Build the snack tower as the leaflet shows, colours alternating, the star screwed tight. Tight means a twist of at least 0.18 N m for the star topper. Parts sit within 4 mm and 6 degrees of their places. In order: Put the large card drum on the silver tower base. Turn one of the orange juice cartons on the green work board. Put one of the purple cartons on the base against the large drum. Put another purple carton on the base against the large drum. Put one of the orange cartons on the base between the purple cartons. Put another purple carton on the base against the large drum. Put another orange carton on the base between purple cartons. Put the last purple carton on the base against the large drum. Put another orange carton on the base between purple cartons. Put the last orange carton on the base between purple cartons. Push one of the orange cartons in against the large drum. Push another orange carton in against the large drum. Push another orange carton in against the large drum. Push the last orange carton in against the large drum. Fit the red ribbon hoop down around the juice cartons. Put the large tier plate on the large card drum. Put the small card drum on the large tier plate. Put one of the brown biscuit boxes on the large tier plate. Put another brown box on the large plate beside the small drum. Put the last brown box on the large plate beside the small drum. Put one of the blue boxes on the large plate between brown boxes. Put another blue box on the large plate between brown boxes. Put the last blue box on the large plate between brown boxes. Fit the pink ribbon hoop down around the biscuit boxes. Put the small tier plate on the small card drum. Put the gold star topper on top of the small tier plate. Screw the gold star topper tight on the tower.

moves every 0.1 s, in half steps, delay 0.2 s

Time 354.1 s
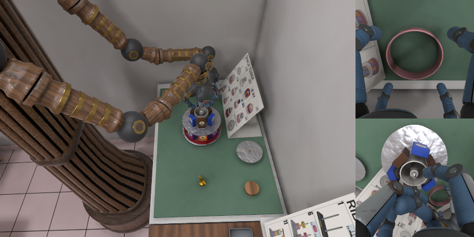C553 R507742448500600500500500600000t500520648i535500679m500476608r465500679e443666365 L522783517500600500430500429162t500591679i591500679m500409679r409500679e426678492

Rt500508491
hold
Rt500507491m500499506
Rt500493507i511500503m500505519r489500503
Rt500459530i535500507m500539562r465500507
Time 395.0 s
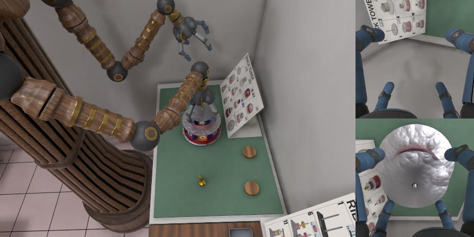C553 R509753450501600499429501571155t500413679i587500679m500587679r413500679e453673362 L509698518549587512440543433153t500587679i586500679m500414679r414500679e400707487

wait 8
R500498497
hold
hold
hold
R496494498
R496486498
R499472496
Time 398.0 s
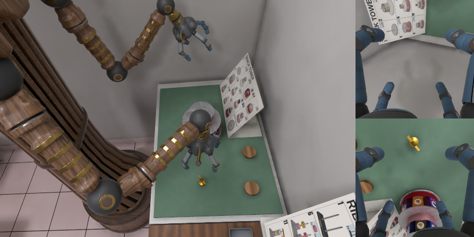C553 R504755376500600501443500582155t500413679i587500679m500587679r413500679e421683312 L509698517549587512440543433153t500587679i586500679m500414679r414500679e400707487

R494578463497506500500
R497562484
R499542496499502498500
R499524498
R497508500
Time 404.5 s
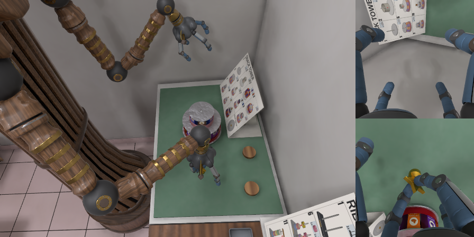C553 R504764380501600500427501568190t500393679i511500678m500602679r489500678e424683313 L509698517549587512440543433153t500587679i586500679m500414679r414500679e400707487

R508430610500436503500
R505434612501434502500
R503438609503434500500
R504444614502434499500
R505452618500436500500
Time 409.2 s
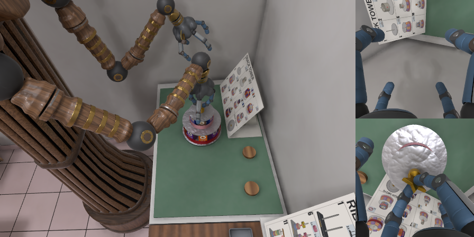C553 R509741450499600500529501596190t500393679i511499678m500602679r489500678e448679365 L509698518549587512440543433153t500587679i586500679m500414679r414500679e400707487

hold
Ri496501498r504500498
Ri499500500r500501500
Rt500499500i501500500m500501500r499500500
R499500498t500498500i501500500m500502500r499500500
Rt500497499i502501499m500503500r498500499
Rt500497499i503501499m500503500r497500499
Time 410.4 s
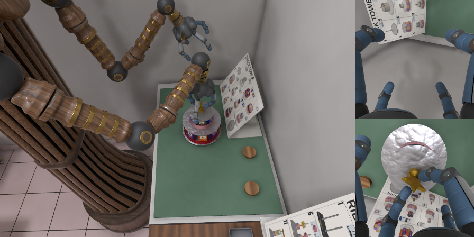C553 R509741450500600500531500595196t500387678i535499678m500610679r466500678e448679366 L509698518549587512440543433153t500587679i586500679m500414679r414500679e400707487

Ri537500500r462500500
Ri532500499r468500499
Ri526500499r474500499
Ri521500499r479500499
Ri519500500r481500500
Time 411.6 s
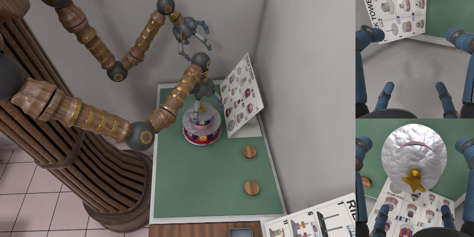C553 R509741450500600500531500595196t500390679i606500679m500610679r394500679e448679366 L509698518549587512440543433153t500587679i586500679m500414679r414500679e400707487

R496498495
hold
R497498497
hold
R498498494
R498500480t500502500e504498489
R498504462t500503500e497502476
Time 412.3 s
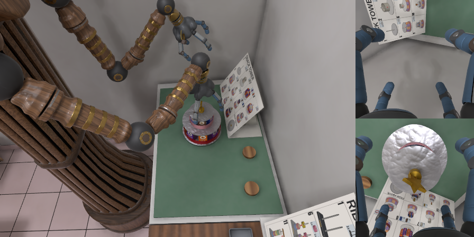C553 R508741449500600500531500595196t500390679i606500679m500610679r394500679e447680365 L509698518549587512440543433153t500587679i586500679m500414679r414500679e400707487

R506502437500500500500e490508461
R510500417e486510451
R503498409
R490498416
R480500441m500499500
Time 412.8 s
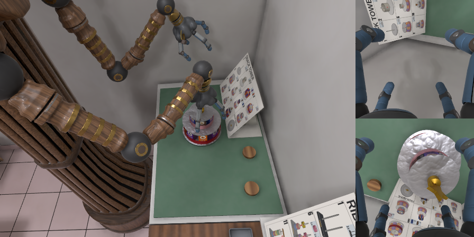C553 R510741432500600500531500595196t500393679i606500679m500610679r394500679e443683352 L509698518549587512440543433153t500587679i586500679m500414679r414500679e400707487

R477498464m500498500
R480498475m500497500
R482498473
R471498473
R459498480
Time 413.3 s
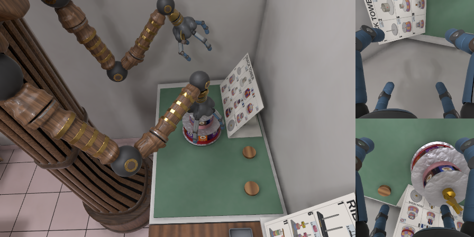C553 R505741420500600500531500595193t500394679i606500679m500606679r394500679e435688345 L509698518549587512440543433153t500587679i586500679m500414679r414500679e400707487

R454500496
R454500514
R467500532m502499500
R482498543m503500500e521492518
R501498544m503501500
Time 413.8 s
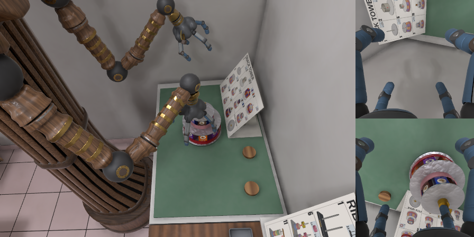C553 R495741421500600500531500595192t500394679i606500679m498605679r394500679e427693345 L509698517549587512440543433153t500587679i586500679m500414679r414500679e400707487

R519498539m503503500
R534498526
R542498508m499504499
R540498488
R533496471m496503498
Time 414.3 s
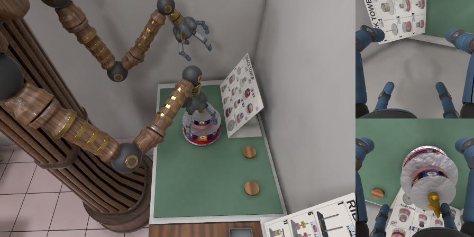C553 R501741430499600499531501595192t500394679i606500679m504605680r394500679e437688350 L509698518549587512440543433153t500587679i586500679m500414679r414500679e401707487

R520496456
R505494451m496500500
R483496456m496498501
R465500467m498496501
R456500483m499494502
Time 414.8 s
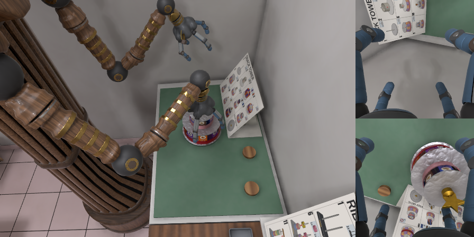C553 R505741420500600500531500595196t500393679i606500679m499612677r394500679e434688345 L509698518549587512440543433153t500587679i586500679m500414679r414500679e401707487

R452500500m501494502
R459500520m502495502e491506505
R471502534m503496501
R487502543m504498501
R506502543m504501500
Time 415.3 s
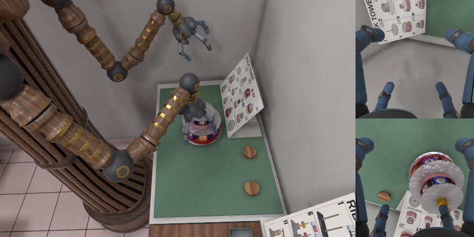C553 R495741422500600500531500595191t500393679i606500679m497603680r394500679e428692344 L509698517549587512440543433153t500587679i586500679m500414679r414500679e401707487

R526498536
R537498524m501506498
R541496504m499507498
R539496484
R530498468m496506498
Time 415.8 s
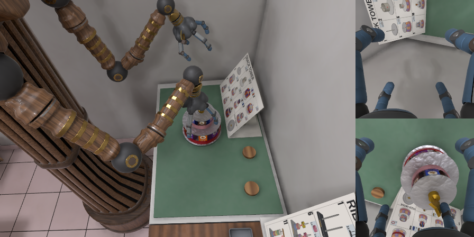C553 R502741430499600499530501595190t500394679i606500679m504603680r394500679e437688350 L509698518549587512440543433153t500587679i586500679m500414679r414500679e401707487

R516500457m495503499
R497498454m495500500
R479496458m497497501
R462498472m498496502
R454500487m500495502e473516487
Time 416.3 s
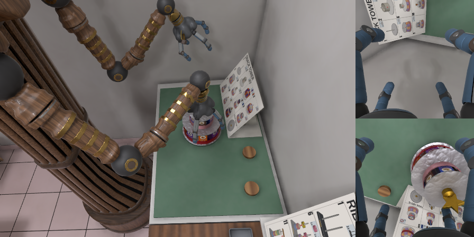C553 R505741420500600500531500595196t500393679i606500679m498611677r394500679e434689345 L509698518549587512440543433153t500587679i586500679m500414679r414500679e400707487

R454502506m501494502
R459500523m503494502
R472500538m504496501
R486500544
R486500533m503501500
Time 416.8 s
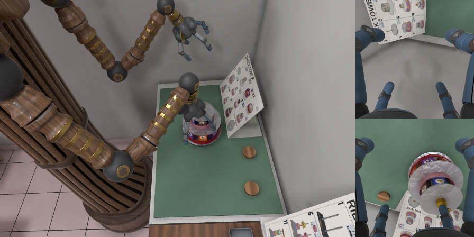C553 R494741423500600500531500595190t500393679i606500679m498603680r394500679e428693345 L509698517549587512440543433153t500587679i586500679m500414679r414500679e401707487

R480500517m502503499
R484500506m501504499
R492498499
R497498497500500500500m499502499
hold
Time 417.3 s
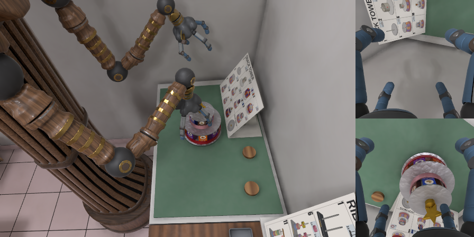C553 R491741428500600500531500595192t500394679i606500679m501605679r394500679e428693348 L509698518549587512440543433153t500587679i586500679m500414679r414500679e401707487

hold
hold
R493498525t500506500i494500500m500494500r506500500
R491496553t500512500i489500500m500489500r511500500
R506498574t500512500i488500500m500488500r512500500
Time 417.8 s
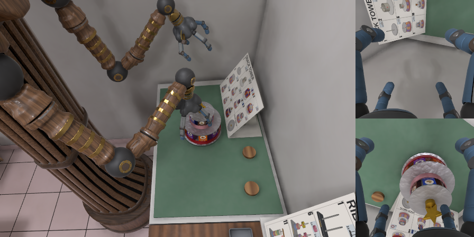C553 R491741430499600500531500595190t500395679i605500679m500605679r395500679e429693349 L509698518549587512440543433153t500587679i586500679m500414679r414500679e401707487

R534500582t500508500i489500500m500488500r511500500
R577502579t500505500i489500500m500488500r511500500e584438565
R609498567502496499500t500504500i488500500m500488500r511500500e592422568
R578494538503472497500t500506500i489500500m500488500r511500500
R525494507503444497500t500507500i488500500m500488500r511500500
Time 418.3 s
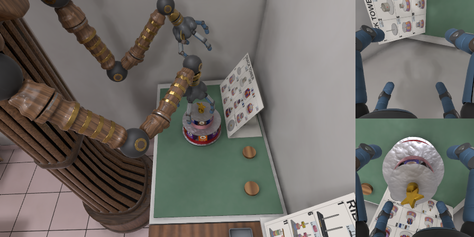C553 R506742450499600498530502595156t500409679i586500679m500585679r414500679e447679366 L509698518549587512440543433153t500587679i586500679m500414679r414500679e400707487

R498496491503422497500t500508500i488500500m500488500r512500500
R492496488504410499500t500509500i488500500m500488500r512500500
R495498491503406500500t500509500i488500500m500488500r512500500
R498500494502406499500t500509500i488500500m500488500r512500500e527470479
R500498494500406500500t500509500i488500500m500488500r512500500
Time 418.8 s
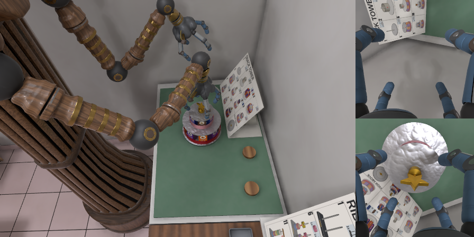C553 R509741451500600500458500591126t500422679i568500679m500567679r431500679e453673363 L508698517549587512440543433153t500587679i586500679m500414679r414500679e400707487

R498498491500406500500t500510500i488500500m500488500r512500500
R495498494501406502500t500512500i488500500m500489500r512500500
R495496497501406502500t500512500i494500500m500495500r505500500
R497496497500416500500t500512500i495500500m500496500r505500500
R497498497500428500500t500512500r503500500e519472494
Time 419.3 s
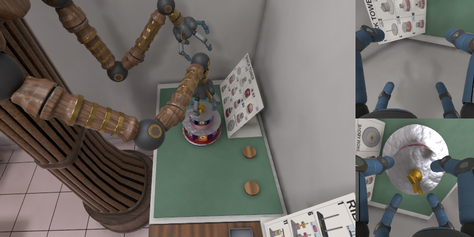C553 R509741450500600500402500521093t500439679i552500679m500551679r448500679e460665358 L509698518549587512440543433153t500587679i586500679m500414679r414500679e400707487

R499498498500456500500t500506498i488500497m500489497r512500497
Rt500501500i499500500m500499500r501500500
Rt500502500r499500500
hold
Rt500501500i498500500m500499500r502500500
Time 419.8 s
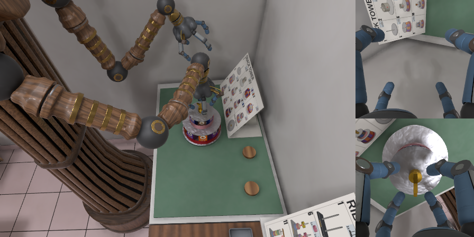C553 R509742450500600499401500486079t500448679i547500678m500547678r453500678e462661357 L509698518549587512440543433153t500587679i586500679m500414679r414500679e400707487

R497496497t500505500i495500500m500496500r504500500
R497496497503502500500
R497498497i495500500m500496500r504500500
R496498498500500500500t500505500i495500500m500496500r504500500
R496498498i495500500m500496500r504500500
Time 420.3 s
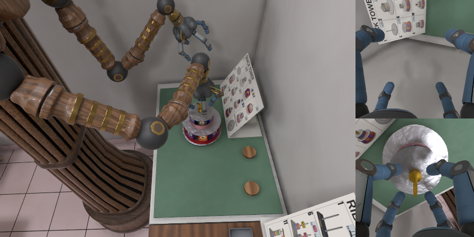C553 R509741450500600501401500488070t500455679i543500679m500544679r455500678e462662356 L509698518549587512440543433153t500587679i586500679m500414679r414500679e400707487

Rt500505500i495500500m500496500r504500500
Rt500505500i495500500m500496500r504500500
Ri495500500m500496500r504500500
Rt500504500i495500500m500496500r504500500
Rt500504500i495500500m500496500r504500500
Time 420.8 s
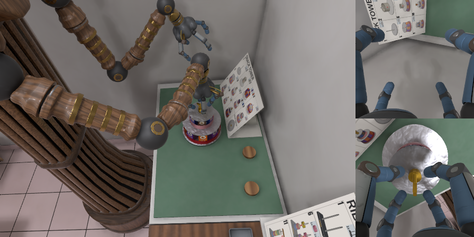C553 R509741450500600500401500487057t500462679i536500679m500538679r461500678e462662356 L509698518549587512440543433153t500587679i586500679m500414679r414500679e400707487

R499498498t500504500i495500500m500496500r504500500
Rt500504500i495500500m500496500r504500500
Rt500504500i495500500m500496500r504500500
Rt500504500i495500500m500496500r504500500
Rt500504500i495500500m500495500r504500500
